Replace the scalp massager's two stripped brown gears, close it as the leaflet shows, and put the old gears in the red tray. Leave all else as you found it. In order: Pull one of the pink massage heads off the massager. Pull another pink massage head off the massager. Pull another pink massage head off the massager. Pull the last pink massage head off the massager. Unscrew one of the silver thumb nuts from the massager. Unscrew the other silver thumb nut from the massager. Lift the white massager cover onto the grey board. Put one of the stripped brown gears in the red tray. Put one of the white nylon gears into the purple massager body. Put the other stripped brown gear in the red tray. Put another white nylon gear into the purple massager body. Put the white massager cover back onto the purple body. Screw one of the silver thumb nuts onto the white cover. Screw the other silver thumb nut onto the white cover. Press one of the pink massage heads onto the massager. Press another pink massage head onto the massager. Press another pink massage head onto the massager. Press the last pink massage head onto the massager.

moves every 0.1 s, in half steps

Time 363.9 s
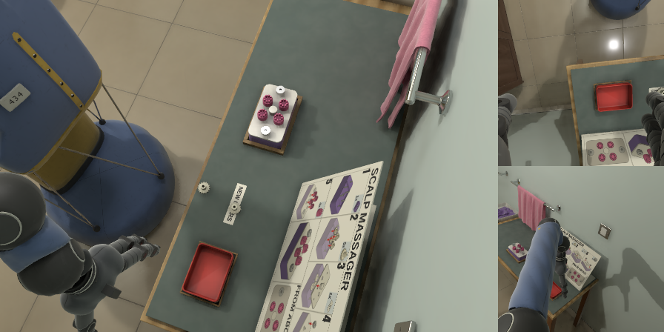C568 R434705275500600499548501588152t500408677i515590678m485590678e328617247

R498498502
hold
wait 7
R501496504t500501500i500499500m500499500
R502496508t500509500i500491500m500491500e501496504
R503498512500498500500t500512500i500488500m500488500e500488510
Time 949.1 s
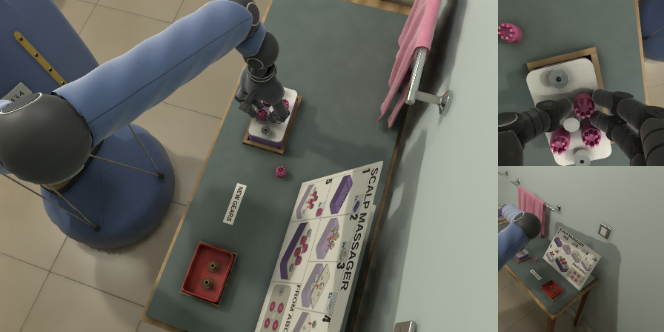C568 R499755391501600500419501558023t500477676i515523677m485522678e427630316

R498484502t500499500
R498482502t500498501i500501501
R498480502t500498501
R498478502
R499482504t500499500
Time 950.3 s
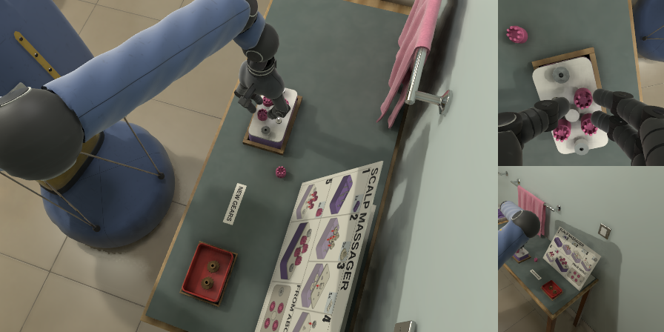C568 R499750391501600500419501558027t500475677i515524678m485524678e425628316

hold
hold
R502494500t500497500i500503500m500503500e498496502
R503490493
R506488480500494500500i500503500
R511492465500488500500
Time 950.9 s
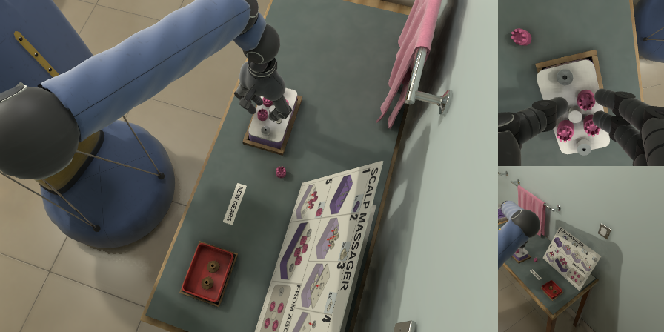C568 R499749390501600500418501558031t500472677i515526678m485526678e424626316

R516494451500478500500
R517498445500468500500
R518498443500464500500
R518498441500462500500
R520498440500462500500e488488490
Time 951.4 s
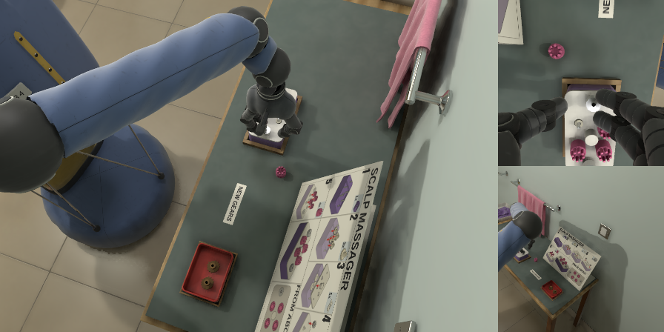C568 R504748375500600500405500532033t500472677i515527678m485527679e420624311

R520500440500462500500
R520504442500462498500
R519512445498464498500
R513530456498470500500
R510544471500478500500
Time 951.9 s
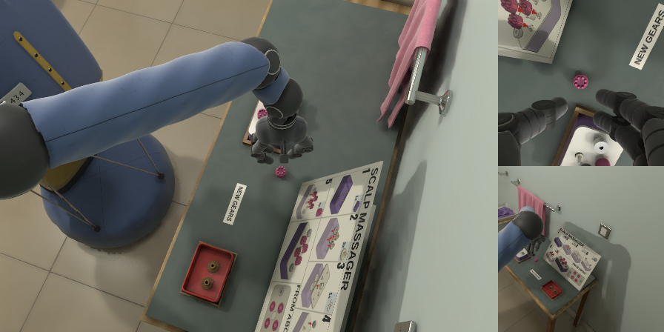C568 R509751360500600500400500502033t500472677i515527678m485527679e418623309

R505548485500488498500
R501542494
R500528500
R498516502
R498506502
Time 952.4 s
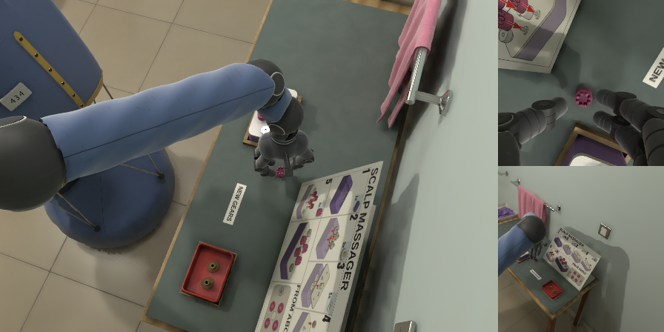C568 R510762357501600500400501494033t500472677i515527678m485527679e421628307

hold
hold
R498502502
R498508502
R498512502
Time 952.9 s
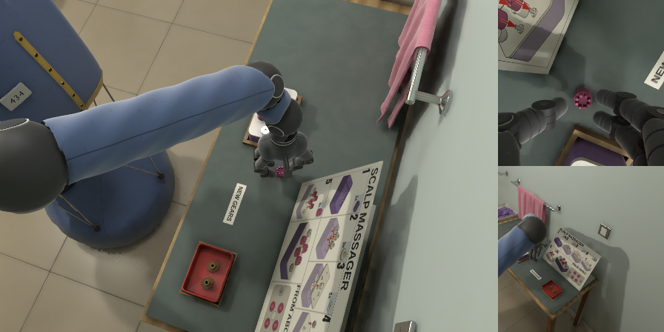C568 R510764357501600500400501494033t500472677i515527678m485527679e422629306

R501514504
R501516504e510512506
R498516502
R497512503
R498510500
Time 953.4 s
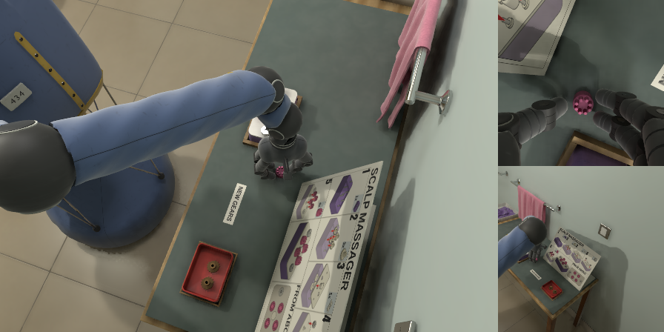C568 R510768357501600500400501494033t500472677i515527678m485527679e423631307

R500508500
R500506502
R498504502
R498502502
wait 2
Rt500505500i500495500m500494500
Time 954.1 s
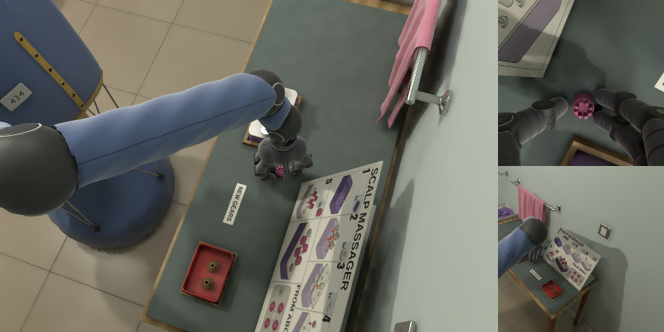C568 R510769357501600500400501494033t500472677i515527678m485527678e423632306

hold
Rt500505500i500495500m500494500
Rt500505500i500495500m500494499
Rt500505500i500495500m500494500
Rt500505500i500495500m500494500
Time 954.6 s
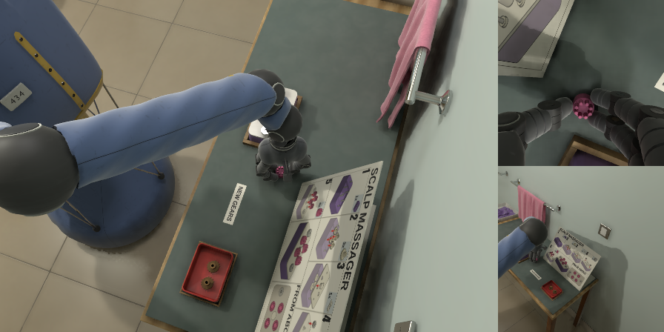C568 R510769357501600500400501494019t500479677i515521678m485519678e424632306

Rt500502499i500498499m500498499
Rt500506497i500496498m500495497
Rt500510495i500493497m500493496
Rt500511496m500492497
Ri500492497
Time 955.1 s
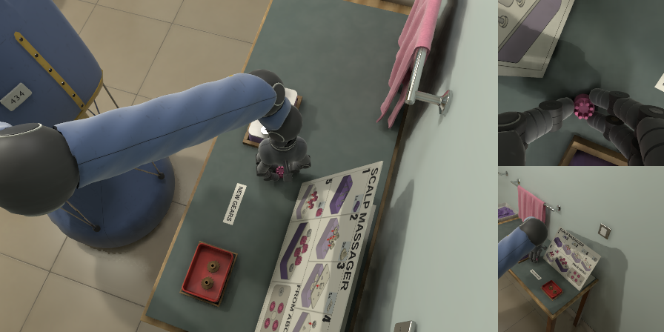C568 R510770357501600500400501494016t500480676i515519678m485518678e424632306

hold
hold
Ri500493498
hold
hold
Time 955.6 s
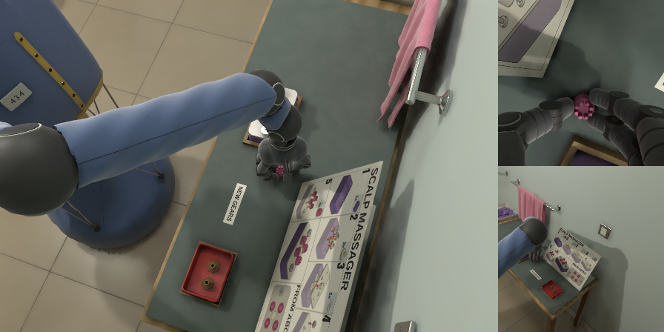C568 R510769357501600500400501494016t500480676i515519678m485518678e424632306

hold
R498496502
R498494502
R498492502
R500492502
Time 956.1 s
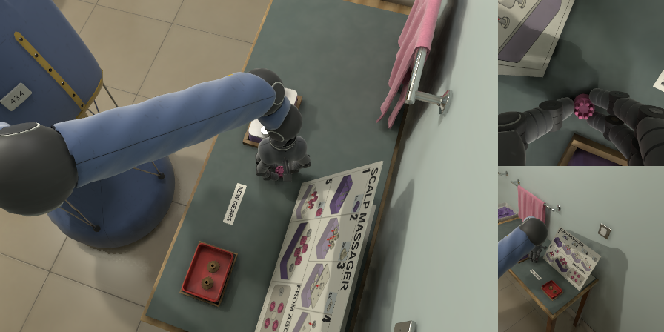C568 R510769357501600500400501494016t500480676i515519678m485518678e423632306

R501490504
R499486504
R499480504
R499474504
R499468504
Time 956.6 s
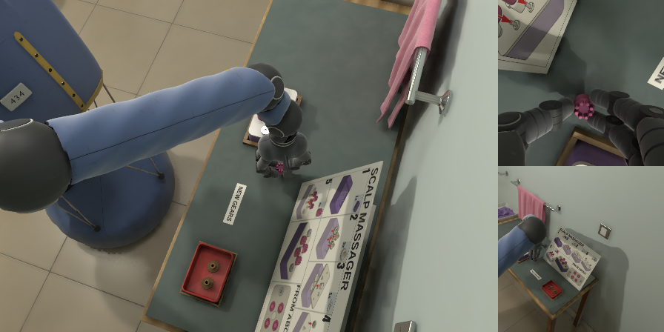C568 R510765357501600500400501494016t500480676i515519678m485518678e422630307

R499462506
R499456506
R500454508
R500454508500498502500
R498460519500492502500e495478522
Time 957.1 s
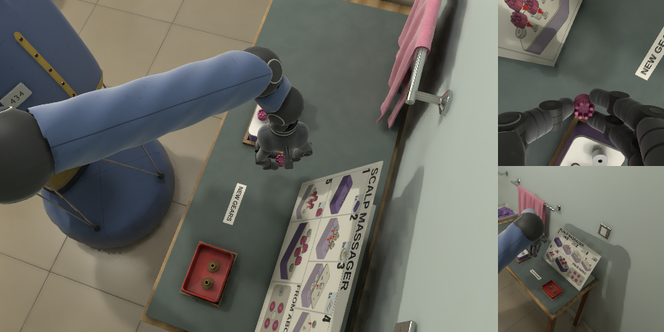C568 R510753359500600501400501493016t500480676i515519678m485518678e419624308

R498468529500484500500
R498478539498474500500
R499486543500466500500
R498494548500464500500
R498494546500464500500
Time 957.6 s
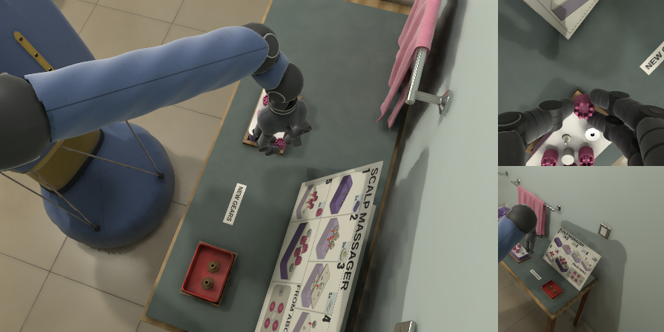C568 R509750369500600500406500466016t500480676i515519678m485518678e419619317

R498494546500464500500
R498494546500464500500
R498496548500464500500
R500494547502464500500
R498494546502468500500
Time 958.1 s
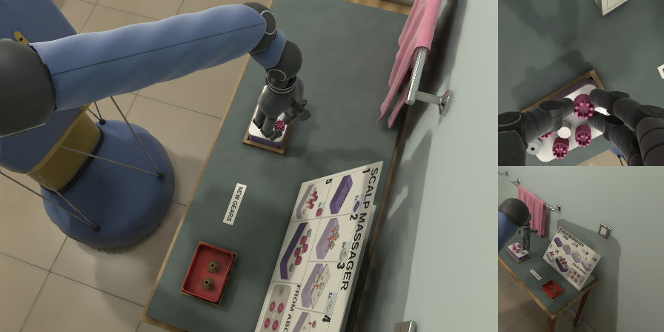C568 R509749380500600500420500440016t500480676i515519678m485518678e420616327

R497494544500476500500
R499500541500486500500
R499504533e509506525
R500510518
R500512510
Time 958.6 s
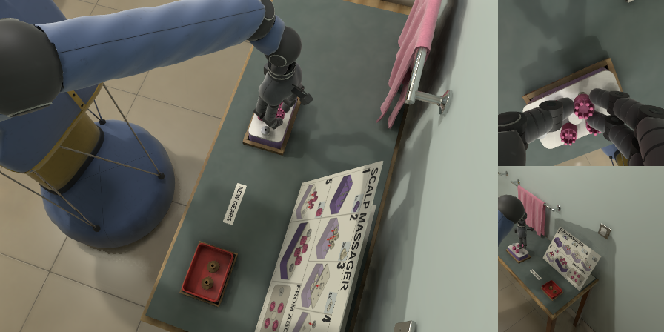C568 R509749389500600500428500431016t500480676i515519678m485518678e421615334

R499510504
R498506500
R498502500
hold
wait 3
R498500500
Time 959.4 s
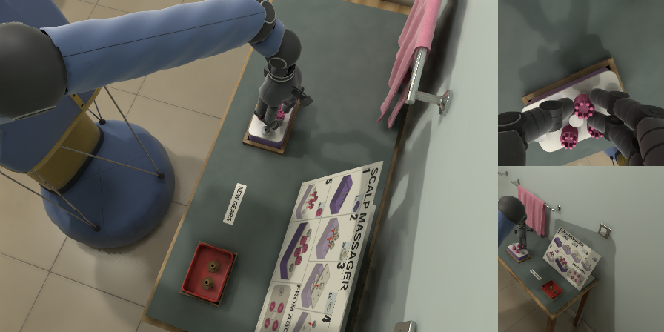C568 R509752389500600501428500431016t500480676i515519678m485518678e422617333

hold
R498502502
R498502502
R498502502
R498502502
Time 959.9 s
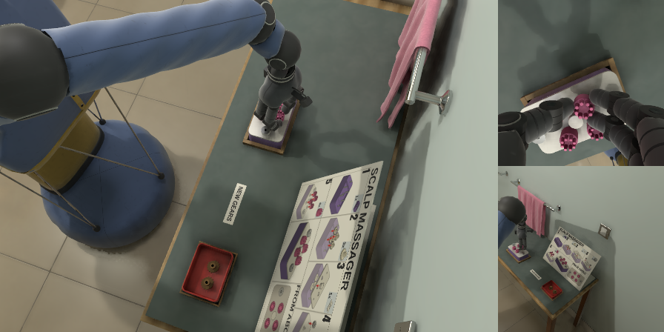C568 R509753389500600501428500431016t500480676i515519678m485518678e422617333

R498502500
R498502500
hold
R498500502
R498502502
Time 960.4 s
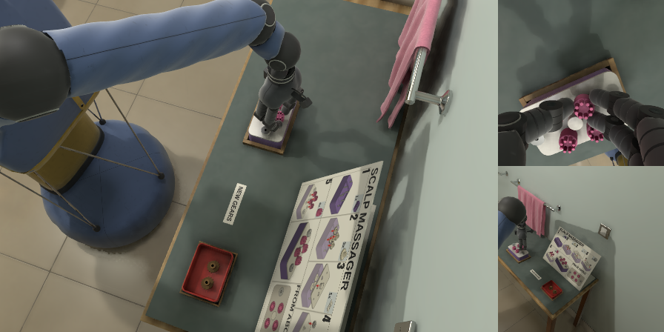C568 R509753389500600501428500431016t500480676i515519678m485518678e423618333

R498502502
R498502502
R498502502
R498502502i500492497m500493498
R500504500
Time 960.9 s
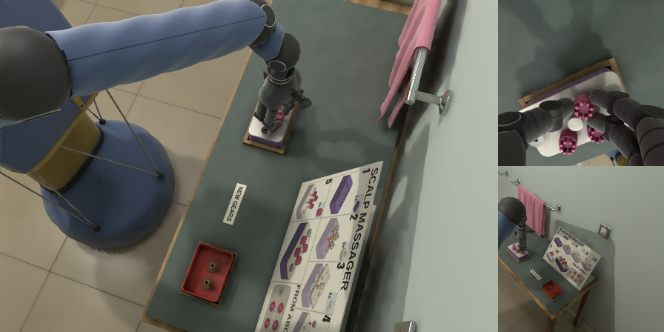C568 R509754389500600501428500431016t500481676i515519678m485518678e423618333

hold
R498502502
R498496502
hold
hold
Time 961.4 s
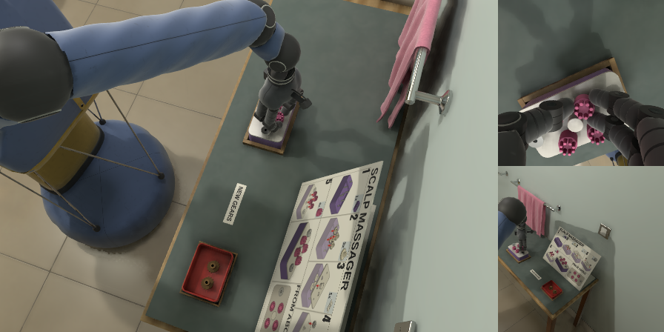C568 R509755389500600501428500431016t500481676i515519677m485518678e423618333

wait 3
Rt500516494i500488496m500488496
R498498502t500522490i500483493m500483493
Ri500482493
R498498500t500522490m500482493
hold
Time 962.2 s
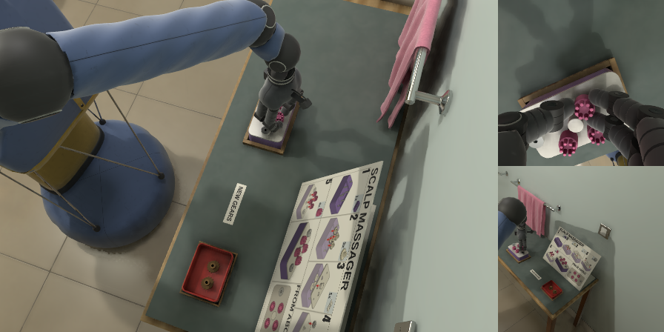C568 R509755389500600501428501431014t500482676i515518677m485518677e423618333

hold
hold
R498498502
R498500502
R498502500
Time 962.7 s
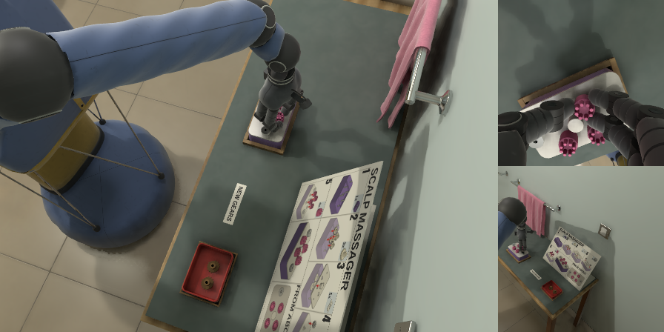C568 R509755389500600501428501431014t500482676i515518677m485517677e423618333

hold
R498502500
R498504500
R498504500
R498506500
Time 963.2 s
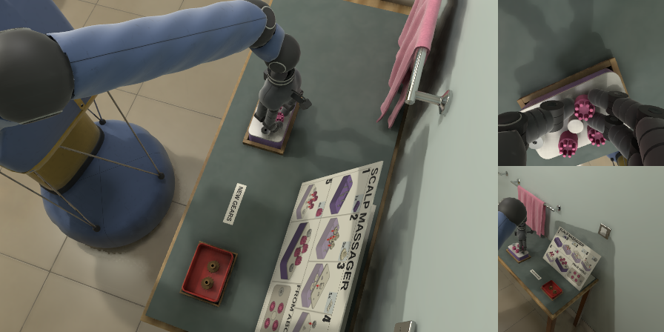C568 R509755389500600501428501431013t500482676i515518677m485517677e423619333

hold
R498506500
R498508500
R498508502
R498508502
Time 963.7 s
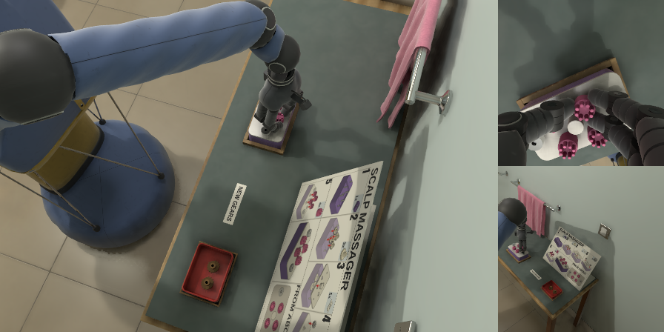C568 R509756389500600501428501431013t500482676i515517677m485517677e424619333

R498508500
R498508500
R498508500
R498508502
R498508502
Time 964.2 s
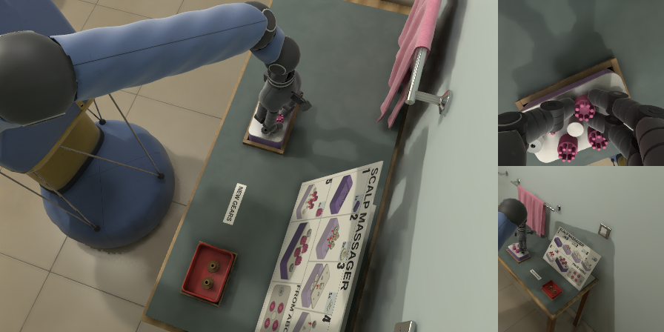C568 R509757389500600501427501431013t500482675i515517677m485517677e424620332

hold
hold
R498504500
R498500500
R498496502
R498494502
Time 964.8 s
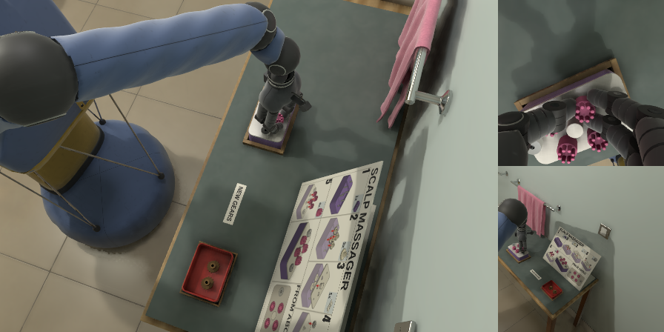C568 R509757389500600501428501431007t500485674i515516676m485514676e424620332

R498492502
hold
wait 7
R498496502
R498498502
R498500502
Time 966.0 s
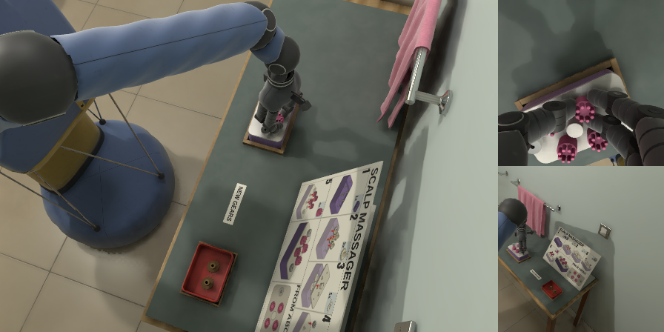C568 R509757389500600501428500431007t500485674i515516676m485514676e424620333

R498502502
hold
R498502502
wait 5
R498500502t500509496i500491497m500493497
R500496502t500499500i500499500m500499500
Rt500498500i500501500m500501500
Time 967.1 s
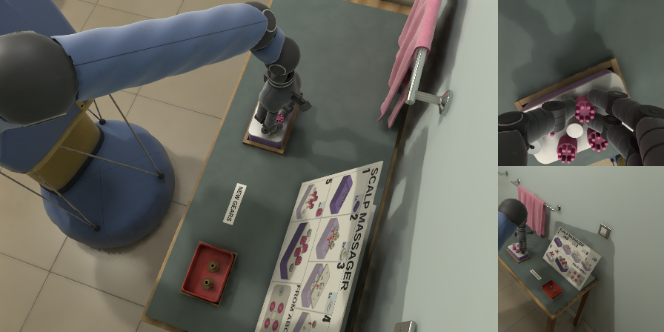C568 R509757389500600501428500431010t500484675i515517677m485515677e424620333

Rt500498500i500503500m500503500
R498494502t500498500i500503500m500503500
R498492502t500498500
R498488500i500502500m500502500
R498484500m500501499
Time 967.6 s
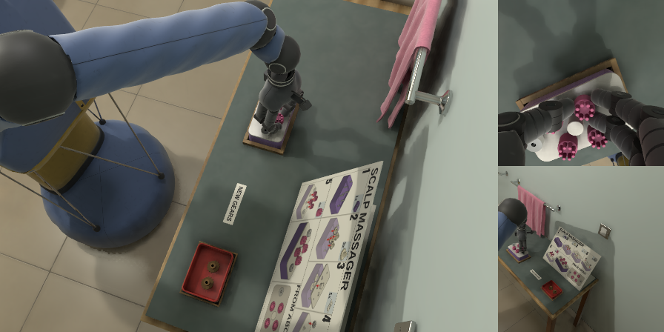C568 R509756389500600501428501431018t500481675i515521677m485520677e424619332

R498478502t500499499i500500499m500500499
R498476502t500500499
R498476502i500498500
R498478502t500498501i500500501m500501501
R500480502t500496502i500501501m500502501
